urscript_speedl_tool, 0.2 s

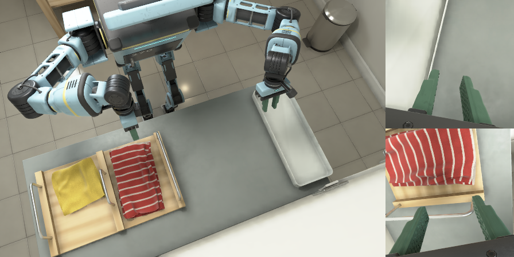R -173 974 359, 9 97 -23, -35 25 91, 60. L 333 1000 469, 12 94 -32, -93 0 -36, 30. Base. Camera 1205, 4 94 35, 100 -4 0

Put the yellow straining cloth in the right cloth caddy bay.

speedl(in_tool([0.000, 0.000, 0.000, 0.00, 0.00, 0.00]), a=5) # right
rq_move(116) # right
speedl(in_tool([0.000, 0.000, 0.000, 0.00, 0.00, 0.00]), a=5) # left
rq_move(187) # left
set_base([0.000, 0.069, 0.00])
